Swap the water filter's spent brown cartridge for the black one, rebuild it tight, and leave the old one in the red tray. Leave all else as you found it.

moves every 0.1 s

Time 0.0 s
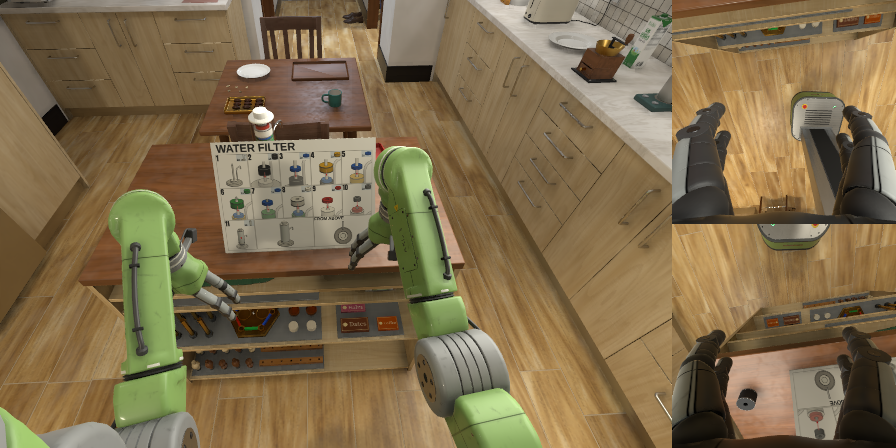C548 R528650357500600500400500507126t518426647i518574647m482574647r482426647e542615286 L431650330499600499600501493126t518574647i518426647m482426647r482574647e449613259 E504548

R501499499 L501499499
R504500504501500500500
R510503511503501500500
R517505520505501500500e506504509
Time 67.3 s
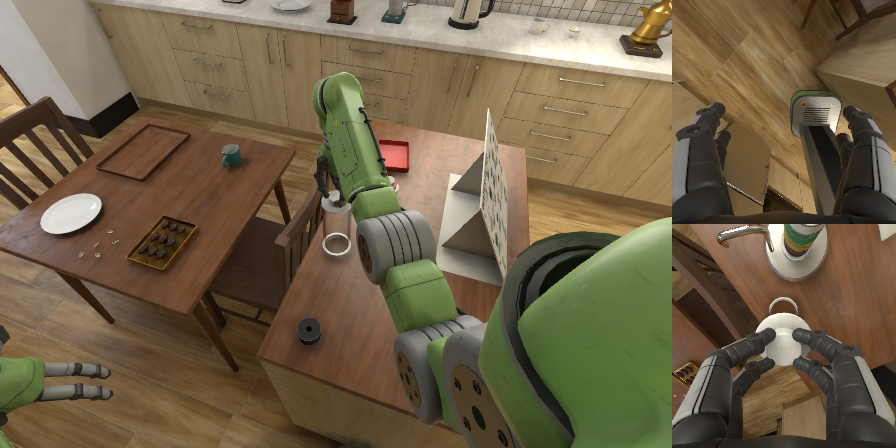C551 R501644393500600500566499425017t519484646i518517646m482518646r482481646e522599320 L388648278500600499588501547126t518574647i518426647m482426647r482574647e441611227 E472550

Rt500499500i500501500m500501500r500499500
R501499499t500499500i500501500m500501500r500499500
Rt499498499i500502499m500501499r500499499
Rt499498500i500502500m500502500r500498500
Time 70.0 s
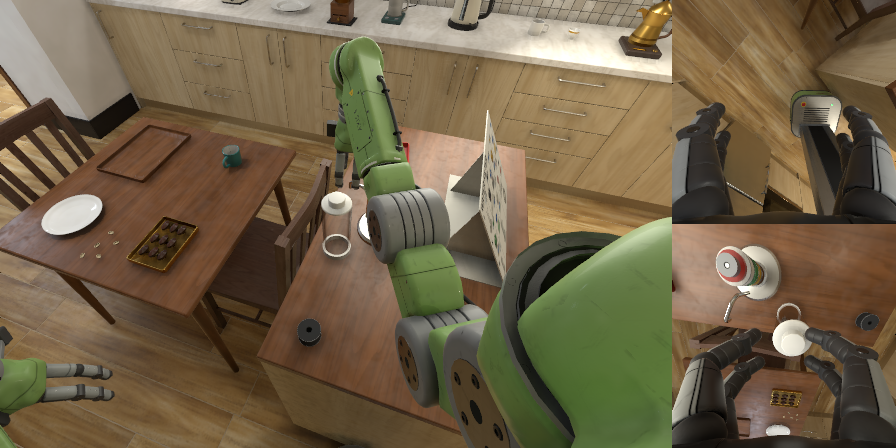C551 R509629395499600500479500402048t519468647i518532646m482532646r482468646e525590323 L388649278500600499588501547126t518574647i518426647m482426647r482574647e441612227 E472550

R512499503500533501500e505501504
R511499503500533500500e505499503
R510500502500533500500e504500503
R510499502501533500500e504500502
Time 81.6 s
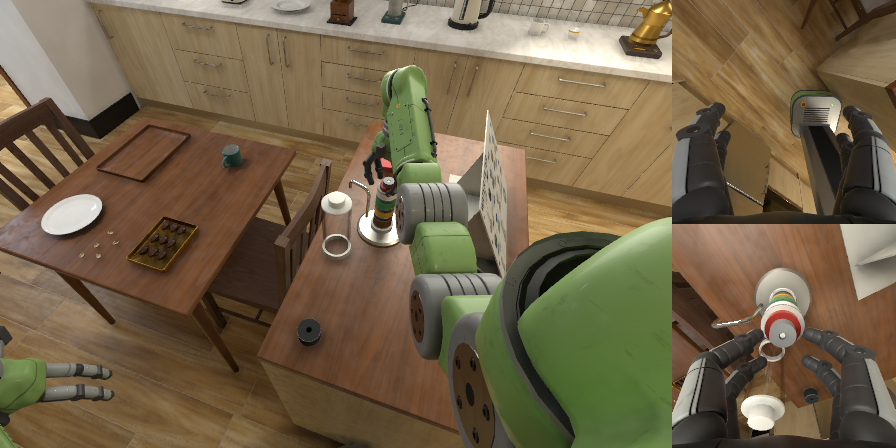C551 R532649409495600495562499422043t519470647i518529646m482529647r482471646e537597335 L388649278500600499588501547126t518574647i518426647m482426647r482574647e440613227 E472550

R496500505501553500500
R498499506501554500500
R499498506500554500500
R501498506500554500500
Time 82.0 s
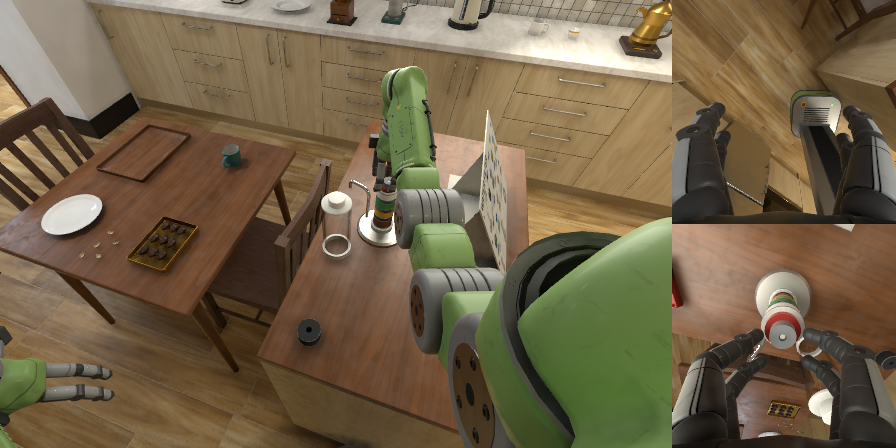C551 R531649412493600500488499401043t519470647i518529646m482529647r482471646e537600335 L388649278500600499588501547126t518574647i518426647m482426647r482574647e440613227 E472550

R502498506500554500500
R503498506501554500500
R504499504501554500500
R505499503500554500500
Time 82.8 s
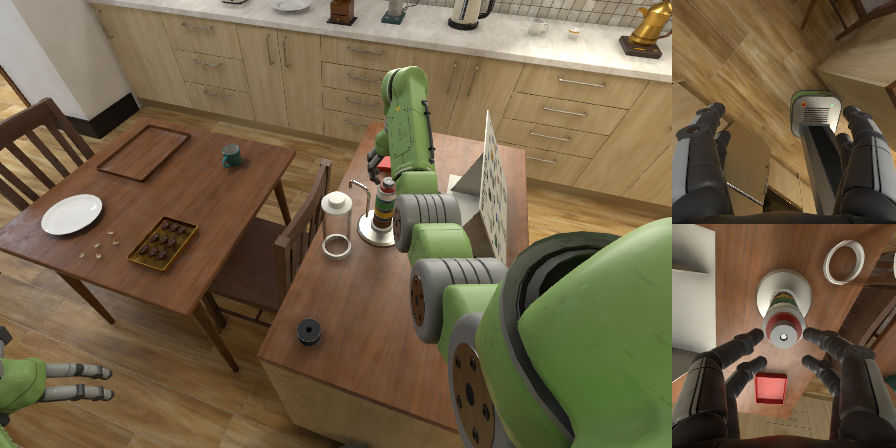C551 R536649415500600507401500512043t519470647i518529646m482529647r482471646e537604336 L388649278500600499588501547126t518574647i518426647m482426647r482574647e440613227 E472550

R508499496500553500500
R507499494500554500500
R506500493500554500500
R505499493500554500500
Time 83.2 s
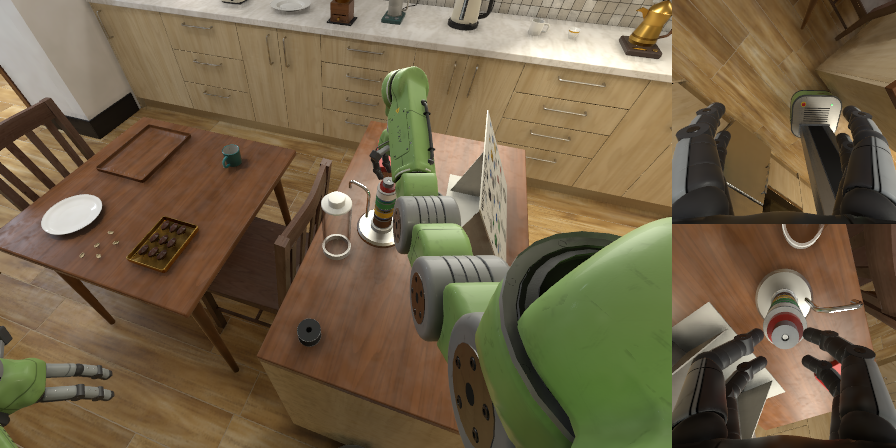C551 R538649414505600504438500579043t519470647i518529646m482529647r482471646e537605336 L388649278500600499588501547126t518574647i518426647m482426647r482574647e440613227 E472550

R504498492500554500500
R502499491500554500500
R500500491500554500500
R498499491500553500500
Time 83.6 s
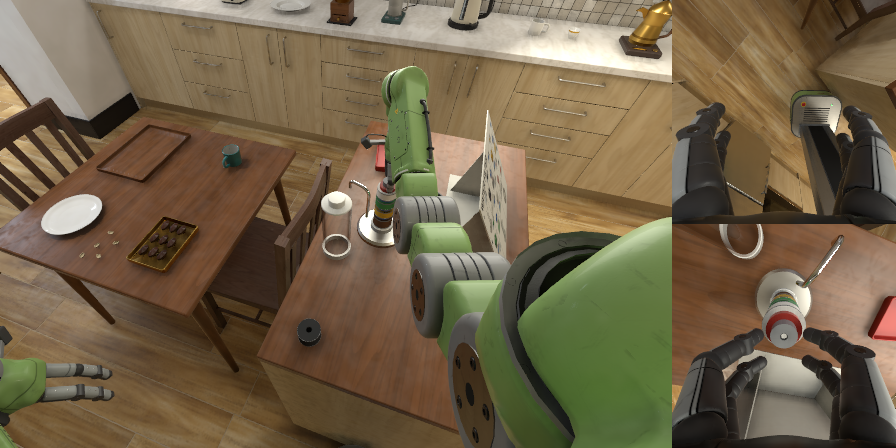C551 R539649411506600500512500599043t519470647i518529646m482529647r482471646e537605336 L388649278500600499588501547126t518574647i518426647m482426647r482574647e440613227 E472550

R498499491500549500500
R498498493500532500500
hold
R500499498500502500500
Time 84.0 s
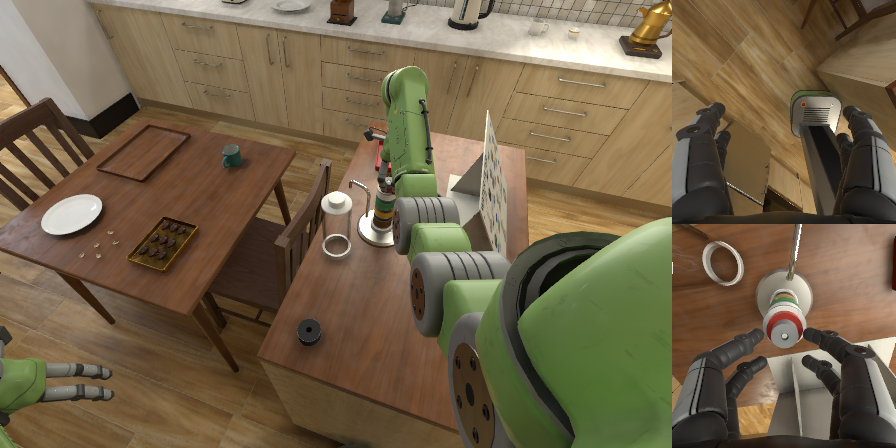C551 R539649409506600497548500588043t519470647i518529646m482529647r482471646e537606336 L388649278500600499588501547126t518574647i518426647m482426647r482574647e440613227 E472550

hold
hold
Rt500503500i500498500m500497500r500503500
Rt500509500i500492500m500491500r500508500
Rt500513500i500489500m500488500r500512500
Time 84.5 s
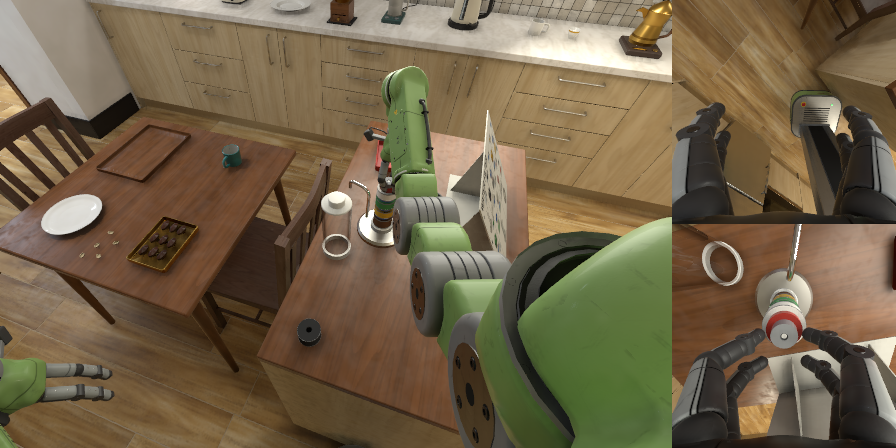C551 R539649409506600497548500588037t519474647i518527646m482526647r482473647e537606336 L388649278500600499588501547126t518574647i518426647m482426647r482574647e440613227 E472550

Rt500513500i500489500m500488500r500512500
Rt500503500i500490500m500494500r500507500
Rt500500499i500501500m500494500r500505500
Rt500506498i500495498m500497499r500503499
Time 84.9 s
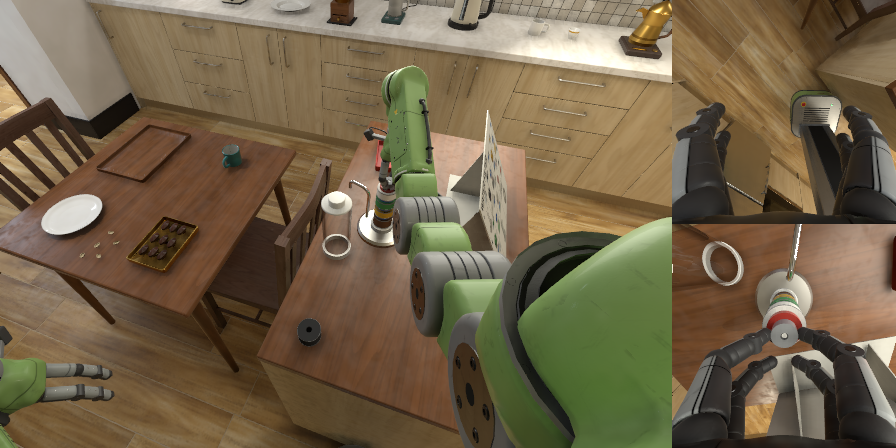C551 R539649409506600497548500588027t519479648i518522648m482516647r482484647e537606336 L388649278500600499588501547126t518574647i518426647m482426647r482574647e440613227 E472550

Rt500511497i500490496m500492497r500507497
Rt500514496i500484495m500489495r500511496
Ri500484495r500509496
R500499499500496499500
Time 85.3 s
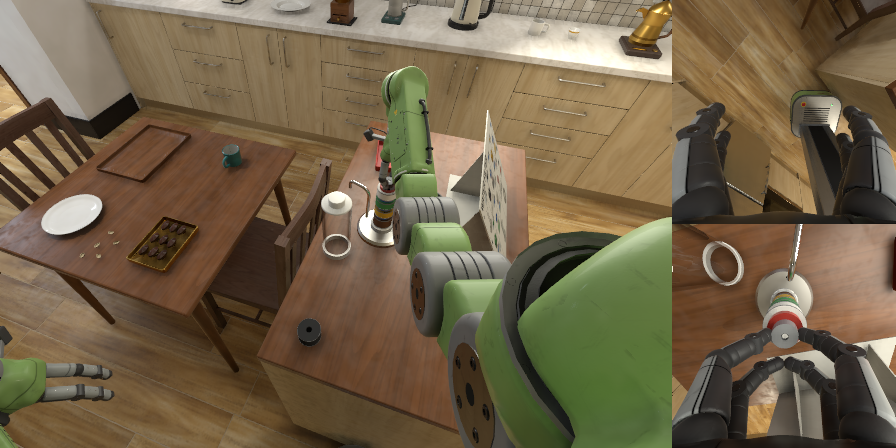C551 R539649409506600497548500588024t518481647i518522647m482506643r482493643e537606336 L388649278500600499588501547126t518574647i518426647m482426647r482574647e440613227 E472550

R501499502500477500500
R502498504500456500500
R501499506500446500500
R500499506500444500500
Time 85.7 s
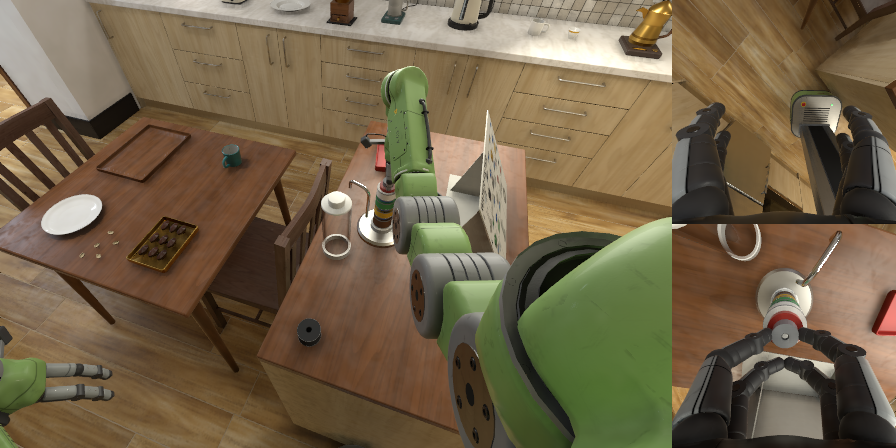C551 R539649411507600500497500600024t519481647i518522647m482506643r482493643e537605336 L388649278500600499588501547126t518574647i518426647m482426647r482574647e440613227 E472550

R498499506500443500500
R496499505500443500500
R494499504500443500500
R493498502500443500500
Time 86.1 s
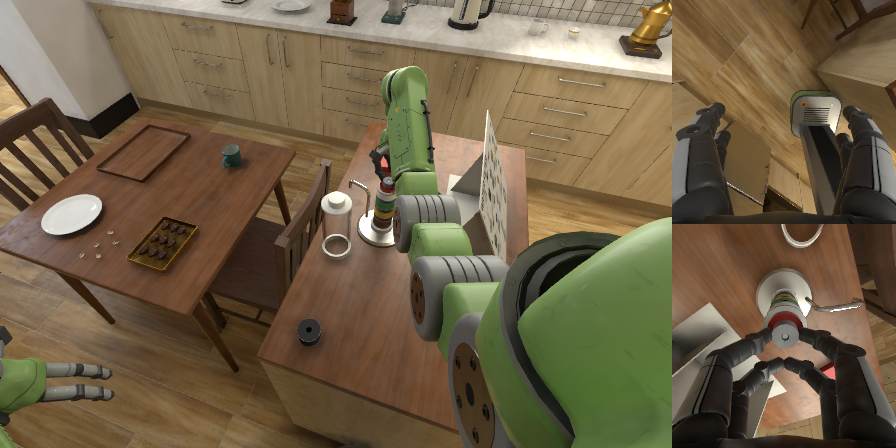C551 R538649414505600505424500566024t519482647i518522647m482506643r482493643e537604336 L388649278500600499588501547126t518574647i518426647m482426647r482574647e440613227 E472550

R491498501500443500500
R490499500500443500500
R490499497500443501500
R490499495500443501500
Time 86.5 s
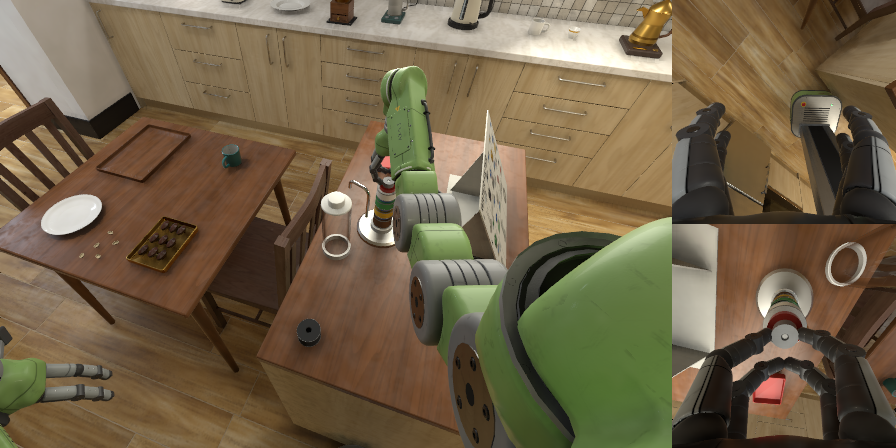C551 R535649415499600507401500488024t518481648i518522647m482506643r482493643e537604336 L388649277500600499588501547126t518574647i518426647m482426647r482574647e440613227 E472550

R491500493500443500500
R493500492500444500500
R494499491500444500500
R496499490500443500500
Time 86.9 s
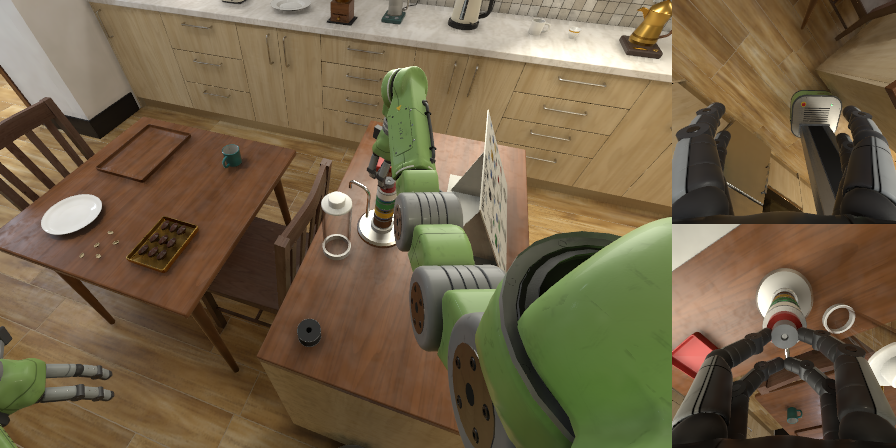C551 R532649414495600504441500419024t518481648i518521647m482506643r482493643e537602335 L388649277500600499588501547126t518574647i518426647m482426647r482574647e440613226 E472550

R497499489499443500500
R499499488499443500500
R501499489500444500500
R503499489500444500500
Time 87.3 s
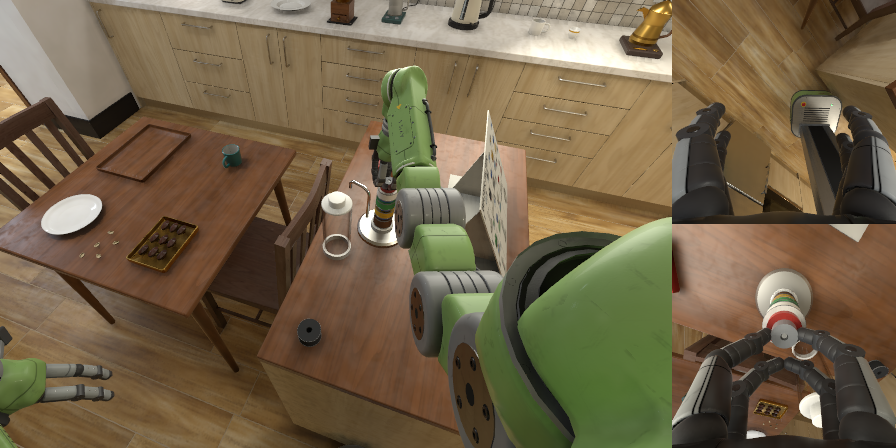C551 R531649410493600499521500402024t519481648i518521647m482506643r482493643e537599334 L388649277500600499588501547126t518574647i518426647m482426647r482574647e441613227 E472550

R505499490499444500500
R506499491499443500500
R508499493500443500500
R509499494500443500500
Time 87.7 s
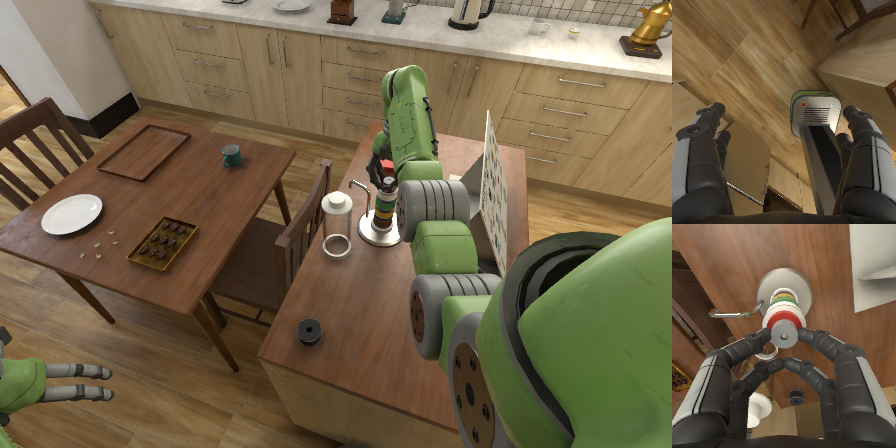C551 R533649408496600494586500449024t519481648i518521647m482506643r482493643e537594334 L388649278500600499588501547126t518574647i518426647m482426647r482574647e441613227 E472550

R509498496500443499500
R509498498500447499500
R506498499500466500500
hold
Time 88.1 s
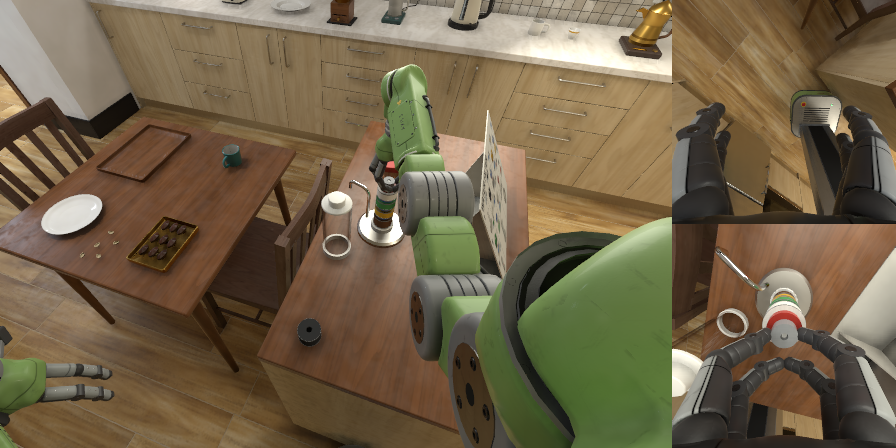C551 R536649407501600493599500516024t519481648i518521647m482506643r482493643e537590334 L388649278500600499588501547126t518574647i518426647m482426647r482574647e440613227 E472550

hold
hold
R501499498t500507498i500492498m500499500r500501500
Rt500499500i500499500m500499500r500501500
R501498498500502500500i500501500m500501500r500499500
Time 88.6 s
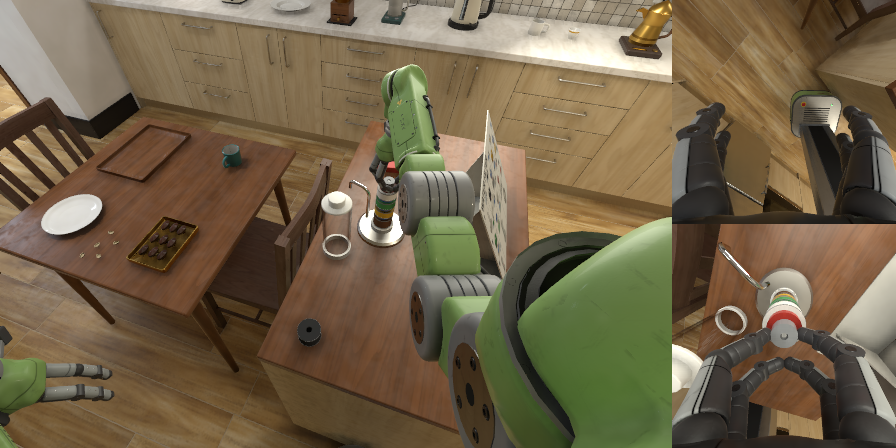C551 R536649407501600493598500518026t519480648i518522647m482507643r482493643e537590334 L388649278500600499588501547126t518574647i518426647m482426647r482574647e440613227 E472550

Rt500499500i500502500m500502500r500498500
R500499498500502500500t500499500i500502500m500503500r500497500
Rt500498500i500503500m500503500r500497500
R500499498t500493499i500508500m500513502r500487502
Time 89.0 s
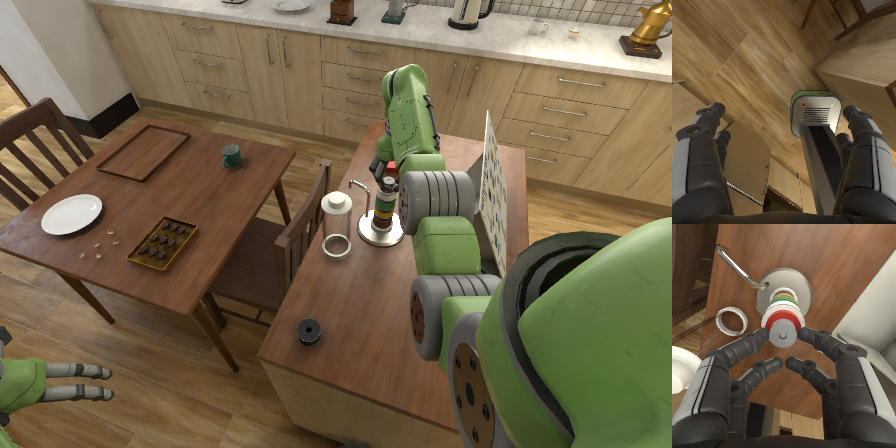C551 R536648407501600493599500516031t519477648i518524647m482509643r482490643e537590334 L388649278500600499588501547126t518574647i518426647m482426647r482574647e440613227 E472550

R500499499501505500500t500491498i500509499m500518502r500483502
R497499499501524500500t500494498i500506499m500516502r500484502
R494499500500544500500t500498499i500501499m500511501
R492499501500554500500t500501500m500505501r500495501
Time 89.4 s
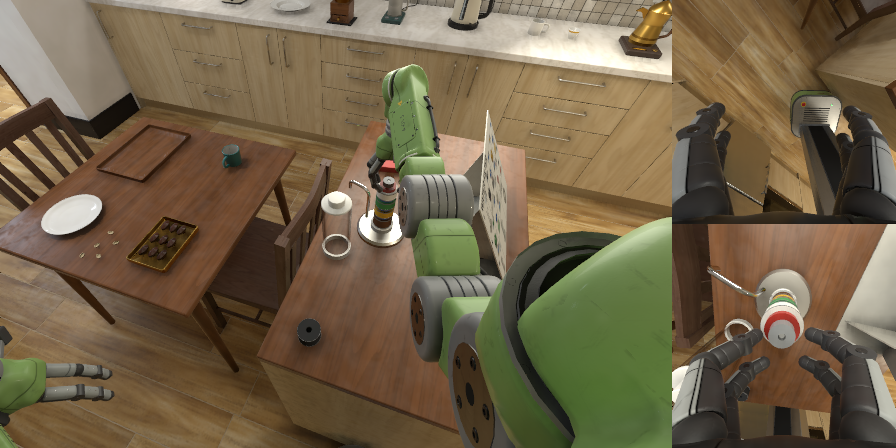C551 R535648408499600493599500483046t519469646i518531646m482526646r482473646e537592334 L388649278500600499588501547126t518574647i518426647m482426647r482574647e440613227 E472550

R492499502500556500500m500503501
R492500502500557500500i500499500
R494499503500557500500
R495499504500557500500r500499500
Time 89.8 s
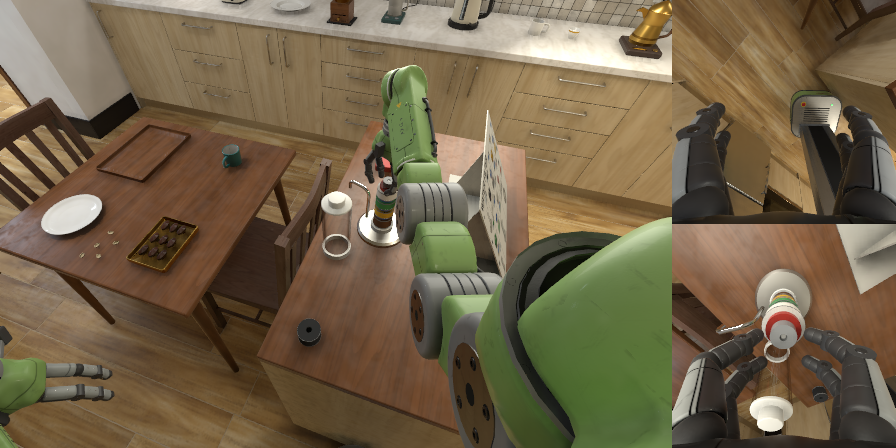C551 R532649409494600496554500416044t519470646i518530646m482529647r482471646e537597335 L388649278500600499588501547126t518574647i518426647m482426647r482574647e440613227 E472550

R498499506500556500500
R499499506500556500500
R501499506500557500500
R502499506501557500500
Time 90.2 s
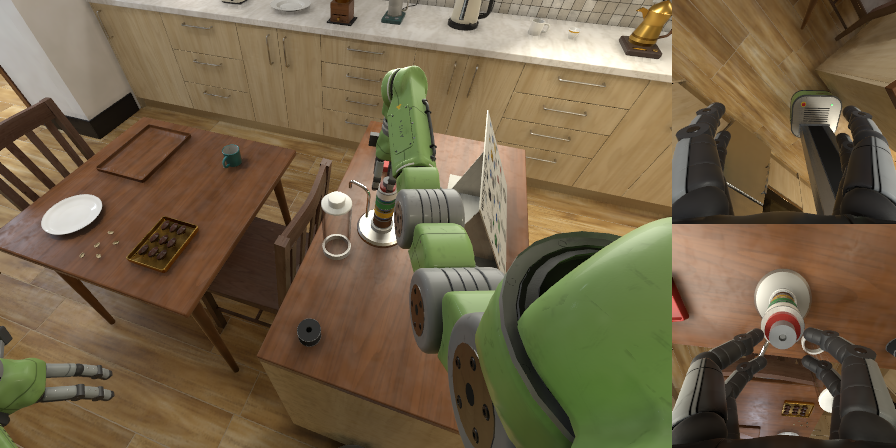C551 R531649412493600501475499403043t519470646i518530646m482529647r482471646e537601335 L388649278500600499588501547126t518574647i518426647m482426647r482574647e440613227 E472550

R503499506501556500500
R504500504500556500500
R506499503500557500500
R507498501500557500500
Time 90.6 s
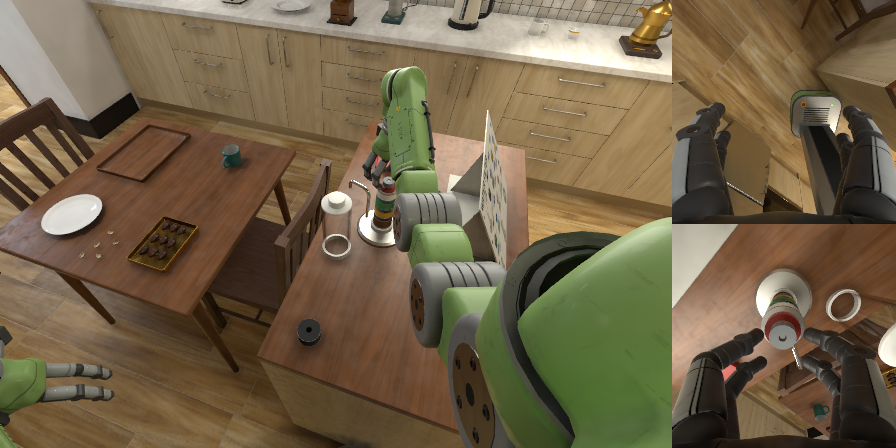C551 R533649415497600506412500453043t519470646i518530646m482529647r482471646e537603336 L388649278500600499588501547126t518574647i518426647m482426647r482574647e440613227 E472550

R507499499500556500500
R508500498500556500500
R508499498500557500500
R508498496500556500500
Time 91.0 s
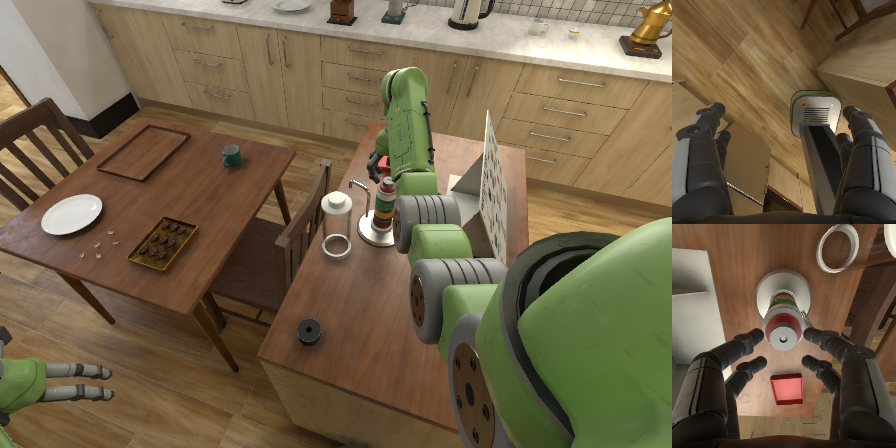C551 R536649415502600506405500533043t519470646i518530646m482529647r482471646e537604336 L388649278500600499588501547126t518574647i518426647m482426647r482574647e440613227 E472550

R507499494500556500500
R506500492500556500500
R504500491500557500500
R502499491500556499500
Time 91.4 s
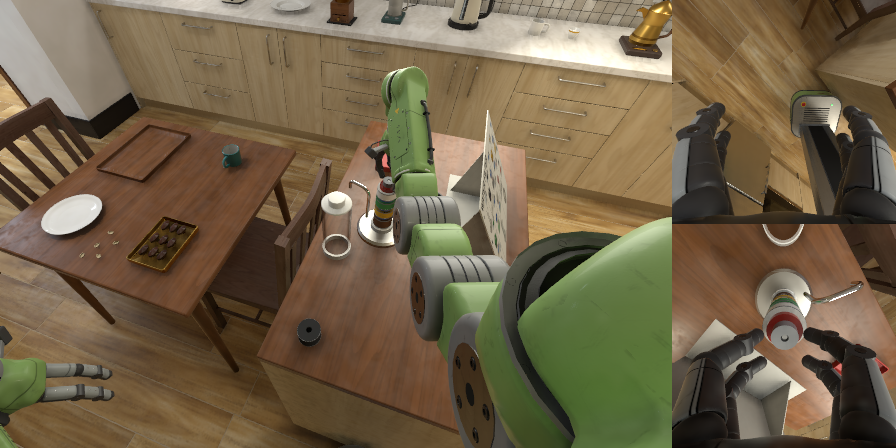C551 R539649413506600503459499591043t519470646i518530646m482529647r482471646e537605336 L388649278500600499588501547126t518574647i518426647m482426647r482574647e440613227 E472550

R501499490500557499500
R499498491500556500500
R498498491500553500500
R499499494500534500500
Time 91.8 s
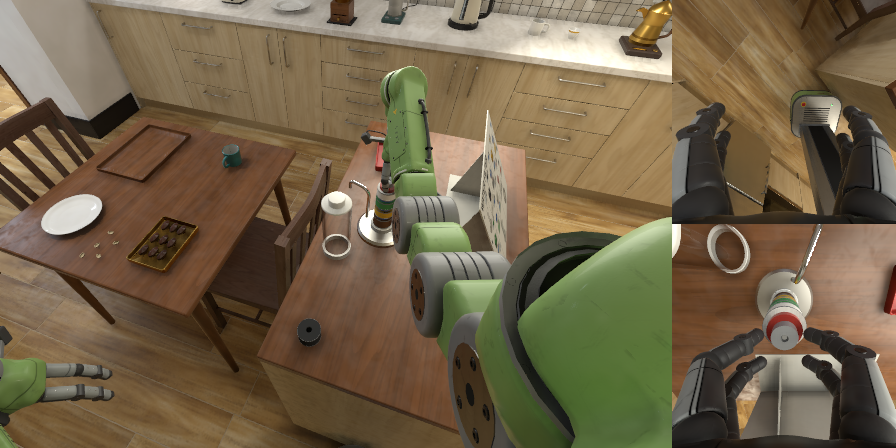C551 R539649410507600498538500593043t519470646i518530646m482529647r482471646e537605336 L388649278500600499588501547126t518574647i518426647m482426647r482574647e440613227 E472550

hold
R500499498
hold
R500498498500500500500t500503500i500498500m500497500r500502500
Rt500508500i500492500m500492500r500508500
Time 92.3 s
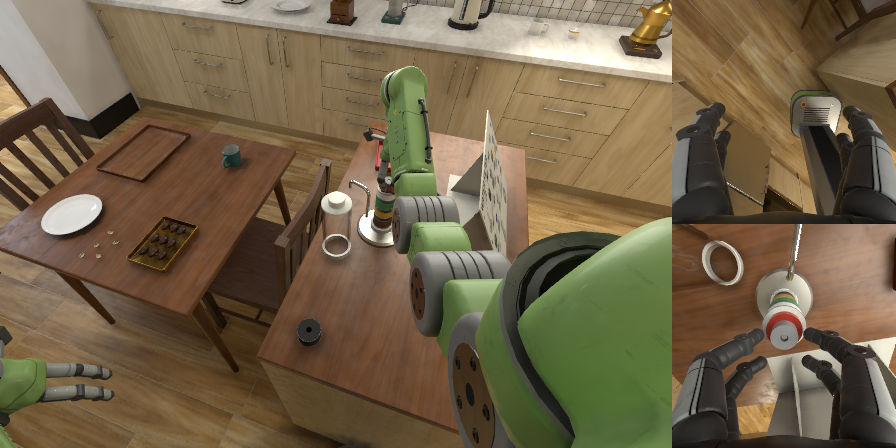C551 R539649409506600497548500588042t519471646i518530646m482529647r482471646e537605336 L388649278500600499588501547126t518574647i518426647m482426647r482574647e440613227 E472550

R501497498t500512500i500489500m500488500r500511500
Rt500512500i500489500m500488500r500511500
Rt500504500i500492500m500496500r500508500
R500499498t500502498i500496498m500498498r500502499
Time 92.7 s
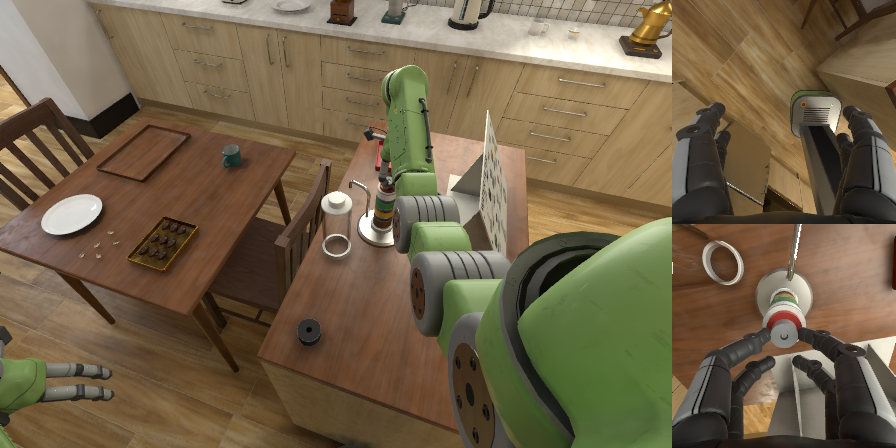C551 R539649409506600497548500588026t519480648i518522647m482517647r482482646e537605336 L388649278500600499588501547126t518574647i518426647m482426647r482574647e440613227 E472550

Rt500506497i500491496m500495497r500505497
Rt500508496i500488495m500491496r500507496
hold
Rt500510497i500487496m500493498r500506498
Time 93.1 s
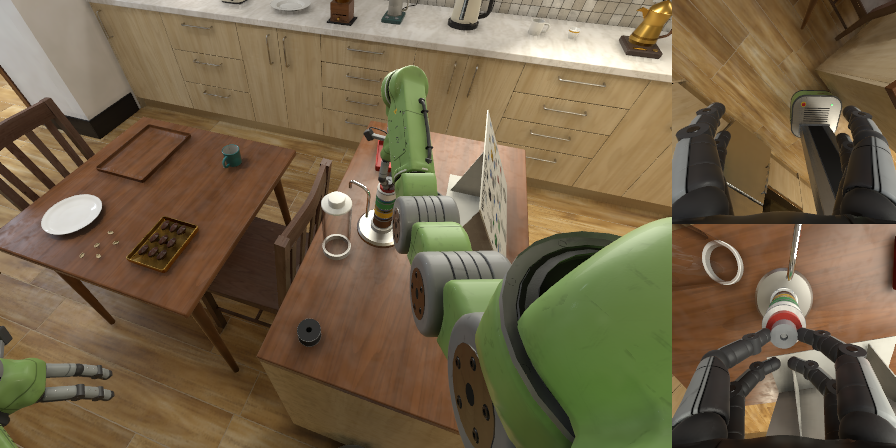C551 R539649409506600497548500588025t519480646i518521646m482510643r482489643e537605336 L388649278500600499588501547126t518574647i518426647m482426647r482574647e440613227 E472550

R500498498500496500500
R501498501500477500500m500498500r500502500
R502498504500456500500
R501498506500445500500
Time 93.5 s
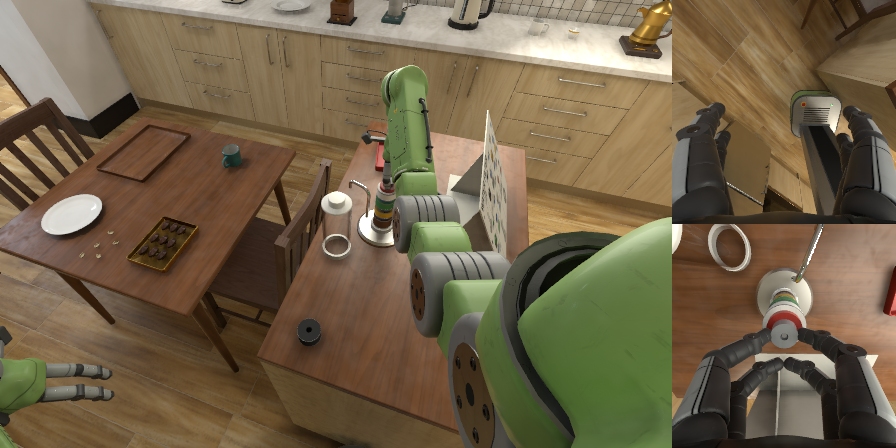C551 R539649410507600499518500598024t519481646i518521646m482507642r482492642e537605336 L388649278500600499588501547126t518574647i518426647m482426647r482574647e440613227 E472550

R500498506500443500500
R498498506500443500500
R496498506500444501500
R494498505501444501500
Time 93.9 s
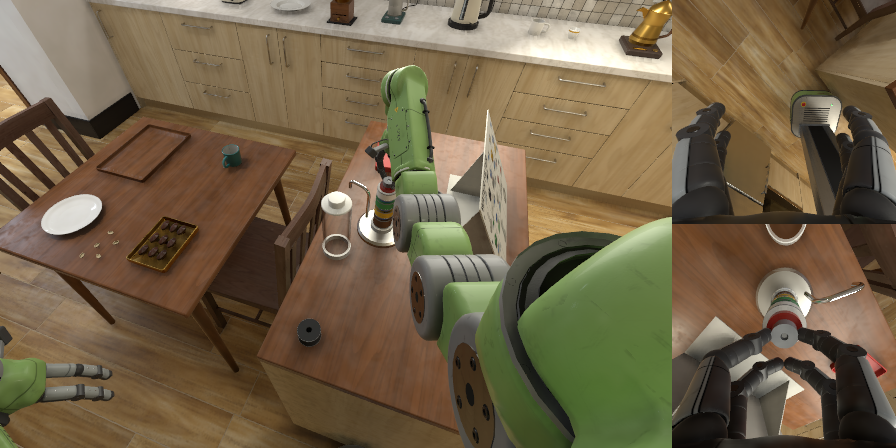C551 R539649414506600504439500580024t519481646i518521646m482507643r482492642e537604336 L388649278500600499588501547126t518574647i518426647m482426647r482574647e440613227 E472550

R494498504501443500500
R493498502500443500500
R492498500500443500500
R492498498500443500500
